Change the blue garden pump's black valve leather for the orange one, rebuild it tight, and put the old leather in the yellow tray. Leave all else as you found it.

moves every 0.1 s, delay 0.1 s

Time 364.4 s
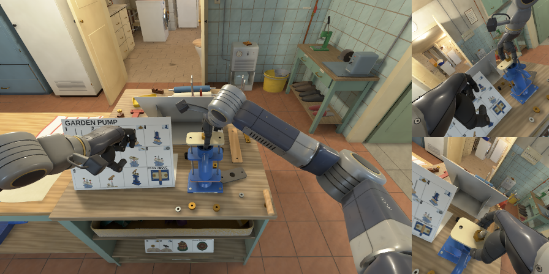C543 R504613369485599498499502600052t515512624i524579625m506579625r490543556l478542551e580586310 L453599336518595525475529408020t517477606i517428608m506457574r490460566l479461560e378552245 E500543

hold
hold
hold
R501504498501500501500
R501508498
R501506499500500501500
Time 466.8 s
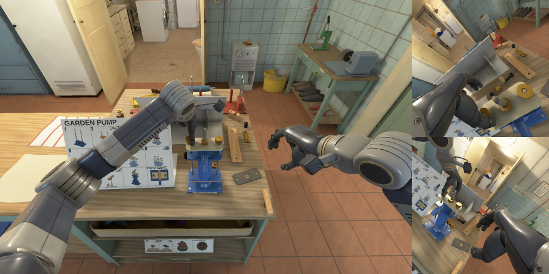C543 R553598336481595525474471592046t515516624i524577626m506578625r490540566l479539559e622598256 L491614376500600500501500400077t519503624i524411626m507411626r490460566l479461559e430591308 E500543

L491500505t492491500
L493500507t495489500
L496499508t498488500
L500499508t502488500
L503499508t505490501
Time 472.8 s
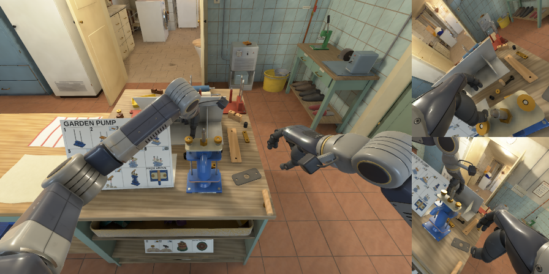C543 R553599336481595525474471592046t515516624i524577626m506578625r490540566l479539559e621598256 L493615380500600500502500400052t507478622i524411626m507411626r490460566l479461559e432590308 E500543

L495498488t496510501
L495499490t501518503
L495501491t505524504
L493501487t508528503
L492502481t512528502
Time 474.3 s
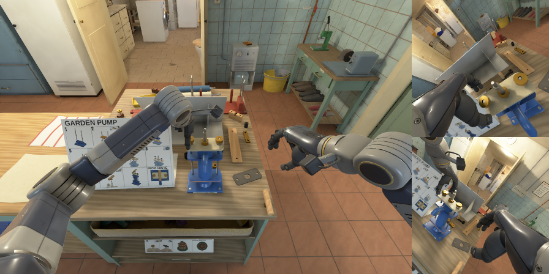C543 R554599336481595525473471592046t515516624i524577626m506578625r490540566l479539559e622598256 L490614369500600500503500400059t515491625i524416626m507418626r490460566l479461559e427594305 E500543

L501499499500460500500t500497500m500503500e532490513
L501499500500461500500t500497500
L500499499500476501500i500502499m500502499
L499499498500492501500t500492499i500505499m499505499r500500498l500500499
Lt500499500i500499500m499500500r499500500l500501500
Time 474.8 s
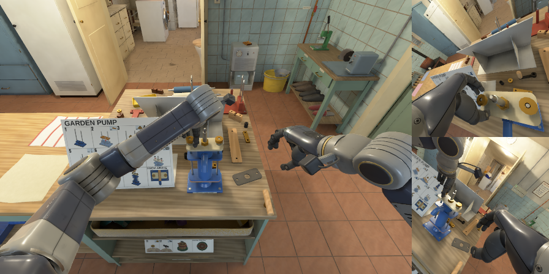C543 R553599336481595525474471592046t515516624i524577626m506578625r490540566l479539559e622598256 L490614368500600500558500418043t515483625i524425626m507425625r490460566l479461559e441590310 E500543

L498499499t500497500i500503500m500503500
Lt500497500i500504500m500504500r500500501l500500501
Li500505500
Lt500496500i500504500m500504500
Lt500496500i500504500m500504500
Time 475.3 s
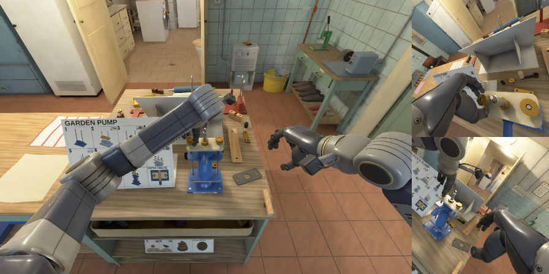C543 R553599336481595525473471592046t515516624i524577626m506578625r490540566l479539559e622598256 L490614368500600500559500419032t515477624i524430625m506430625r490460566l479461560e442590311 E500543

Li500505500m500504500
Lt499496500i500505500m500504500
Lt499496500i500505500m500504500
Lt499500500i500501500m501500500
Lt501486496i499507498m500506498r500500498l500500499
Lt503472489i498514495m499513494r500500497l501500497
Lt505463483i497519492m499518491
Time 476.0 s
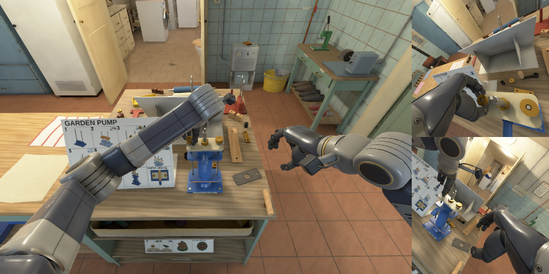C543 R553599336481595525474471592046t515516624i524577626m506578625r490540566l479539559e622598256 L490614368500600500559500419023t515473624i524436626m507435625r490460566l479461559e442590310 E500543

Lr500500497
Lt505464484i497520493m499518492r500500497l501500498
Ll500500498
Lr500500497l500500498
Lr500500497l500500498
hold
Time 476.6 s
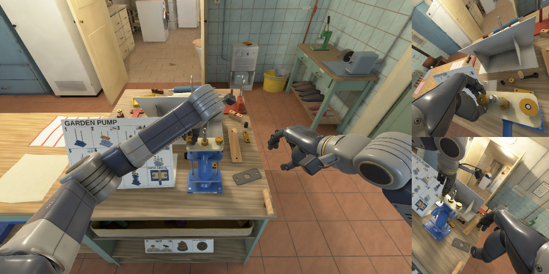C543 R553599336481595525473471592046t515516624i524577626m506578625r490540566l479539559e622598256 L490614368500600500559500419018t515470624i525437625m505436625r490460561l479461555e442590311 E500543

Li496519492r500499497l500499498
L498499500
hold
Lr499499499l500499499
hold
L498499499500503500500
L498499499500509500500t505463483r500498499l500499499
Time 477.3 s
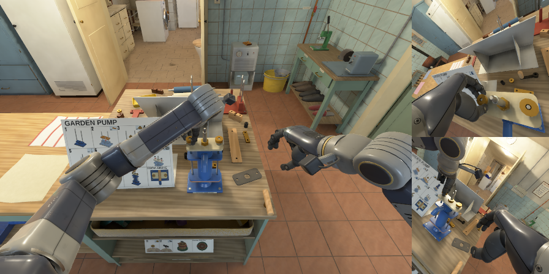C543 R553599336481595525474471592046t515516624i524577626m506578625r490540566l479539559e622598256 L490614368500600500558500419018t515471624i525438625m505437625r490459557l478459552e442590311 E500543

L498499500500514499500
L498499500500516499500
L498499499501516500500
L499500499501516500500
L499500499500516500500e486500496
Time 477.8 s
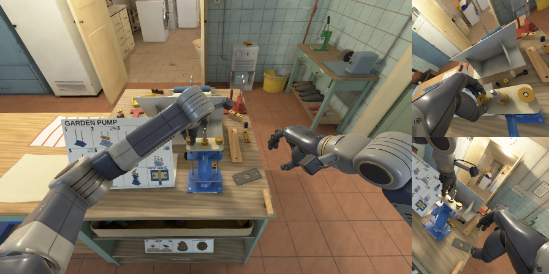C542 R553599336481595525473471592046t515516624i524577626m506578625r490540566l479539559e622598256 L490614368500600500538500407018t517471624i525438625m505438624r490457556l478458551e436592309 E500543

L499499499500516500500
L499500499500516500500
L499500499500516500500
L499500500500516499500
L499500500500515499500
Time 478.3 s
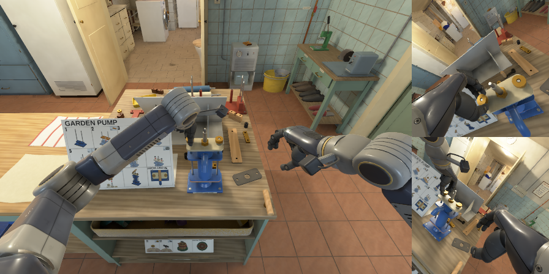C543 R553599336481595525474471592046t515516624i524577626m506578625r490540566l479539559e622598256 L490614368499600500509500400018t517471624i525437625m505438624r490457556l478458551e429593306 E500543

L499500499500515500500
L499500499501516500500
L499500499501516500500e489500496
L499500499500515500500t502463483i496520492m501515493
L499500499500515500500
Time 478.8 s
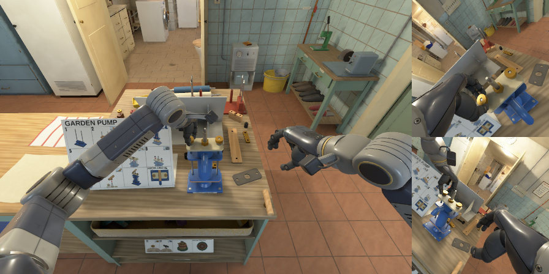C542 R553599336481595525473471592046t515516624i524577626m506578625r490540566l479539559e622598256 L490614368500600500479500402018t517471624i525437625m505438624r490457556l478458551e423594304 E500543

L499500499500516499500
L499500499500516499500
L500500499500516500500
L500500499500515500500
L499500499500515500500
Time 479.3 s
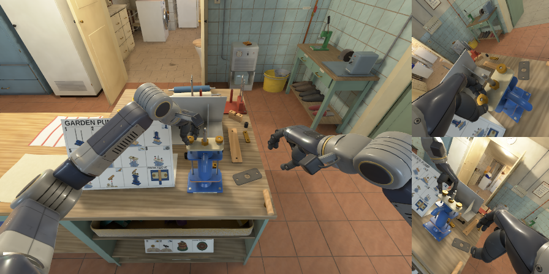C542 R553598336481595525473471592046t515516624i524577626m506578625r490540566l479539559e622598256 L490614368500600500451500413018t516471624i525438625m506437625r490457556l478458551e421595302 E500543

L500500499500516500500
L500500499500516500500
L500500499500512499500e498497500
hold
hold
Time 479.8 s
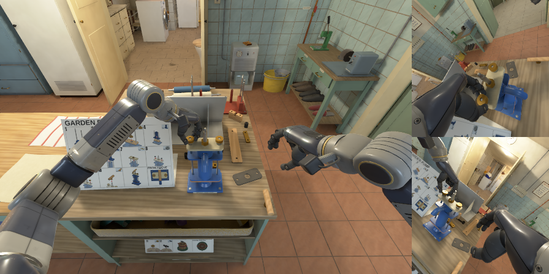C543 R553598336481595525473471592046t515516624i524577626m506578625r490540566l479539559e622598256 L491614368500600500430500429018t515471624i525438625m506437625r490457556l478458551e420594302 E500543

hold
Lt502480494i497510497m500508497
Lt501500500i500500501m500501500
Lt500501500i500499500m500499500
Lt500502500i500498500m500498500
Lt500503499i500496499m500496499
L499500499t500507500i500491500m500492500r500501502l500501501
Lt500510500i499489500m500489500r500500504l501502505
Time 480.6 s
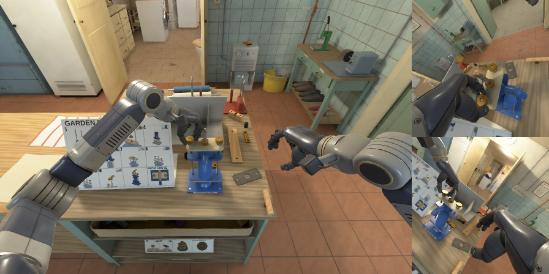C543 R553599336481595525473471592046t515516624i524577626m506578625r490540566l479539559e622598256 L491614368500600500429500430025t515475624i525435625m506434625r490457556l478458551e419594302 E500543

Lt500507500i499492500m500493501r500501504l500501503
Lt500503500r500502506l501502506
Lt500499500i499499500
Lr500500503
Lr500500502l500500502
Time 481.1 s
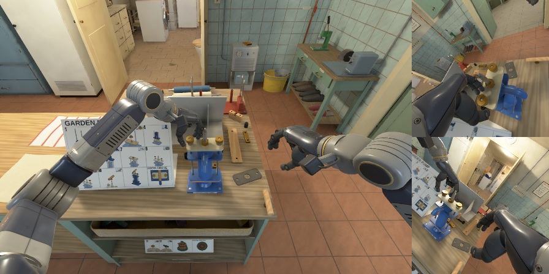C543 R553599336481595525473471592046t515516624i524577626m506578625r490540566l479539559e622598256 L490614368500600500429500430043t515483624i524425625m506425625r490460563l479461557e419594302 E500543

L500499499500490500500r500500502
L500500498500471501500
L500501498500458501500
L500500498500453500500r500500501
L501499499500453500500e523494513
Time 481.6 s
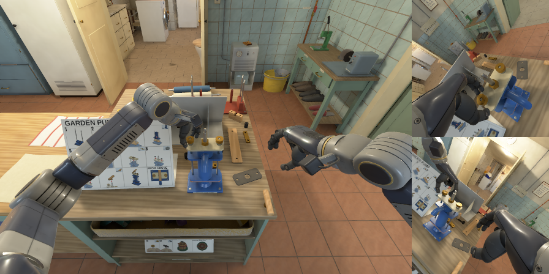C543 R554599336482595525473471592046t515516624i524577626m506578625r490540566l479539559e622598256 L490615368500600499459499409042t515482624i524424625m506425625r490459565l478461559e421594302 E500543

L501499500501453500500
L499499500501452501500
L498500499500452501500e540490515
L499499499500463501500
L499499498500482501500
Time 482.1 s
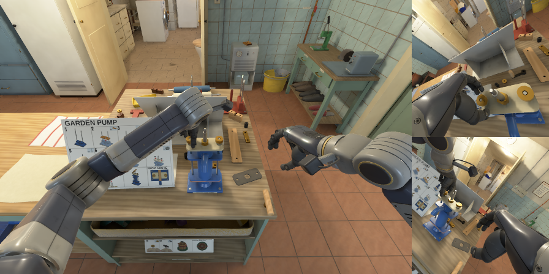C543 R553599336482595525474471592046t515516624i524577626m506578625r490540566l479539559e622598256 L490615368501600500545500411042t515482624i524424625m506425625r490460566l478461559e437591309 E500543

hold
hold
Lt500495500i500505500m500505500
hold
Li500505500m500505500
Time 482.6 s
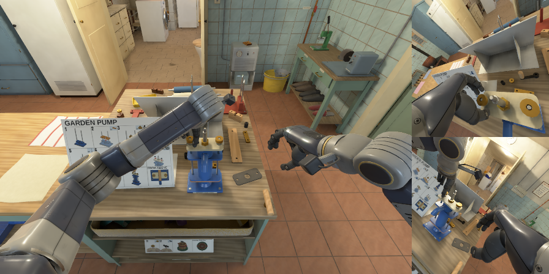C543 R553598336482595525473471592046t515516624i524577626m506578625r490540566l479539559e622598256 L490614368500600500559500419040t515481624i524425625m506426625r490460566l478461559e441590311 E500543

Lt500496500i500505500m500505500
Li500505500m500505500
L499499499t500497500i500505500m500505500
Lt500496500i500505500m500506500
Li500505500m500506500
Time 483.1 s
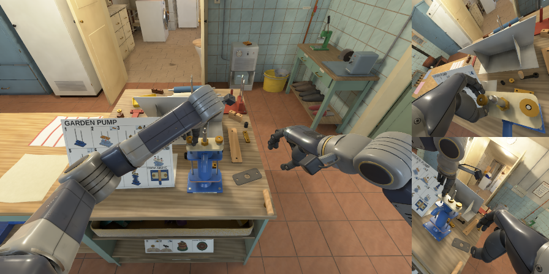C543 R553598336481595525474471592046t515516624i524577626m506578625r490540566l479539559e622598256 L490614368500600500559500419026t515475624i524434625m506434626r490460566l478461559e441590311 E500543

Lt500501500i500505500m500501500
Lt500493498i499504499m500504498
Lt502477493i498510497m499511495r500500497l501500498
Lt504464485i497516493m499517491
Lt504462483i497518492m499519490r500500497l501499497
Lt504462483i497519492m499520490r500500497
Lt504463484r500500497l501500498
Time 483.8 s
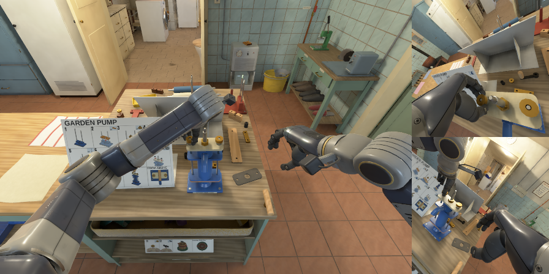C543 R553598336481595525474471592046t515516624i524577626m506578625r490540566l479539559e622598256 L490614368500600500559500419019t516472624i523437625m506437625r490460563l479461557e441590311 E500543

Lr500500497l500500498
Lm501519491r500500497l500500498
hold
Lt503463483r500499497l500499498
L499499499500503500500t502466486i498518494m500518492l500499498
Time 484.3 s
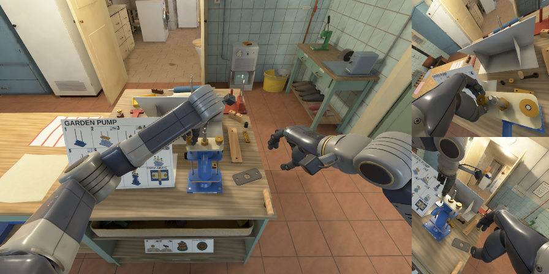C543 R553598336481595525473471592046t515516624i524577626m506578625r490540566l479539559e622598256 L490614368500600500559500419019t516472624i523437625m505437625r490460559l479460554e441590311 E500543

L499499499500510500500t501473490i499514495m500514494r500499498l500499498
L499499499500514499500r499499498l500499498
L499499499500516499500t500473490
L499499499500516500500r499499499
L499499499500516500500
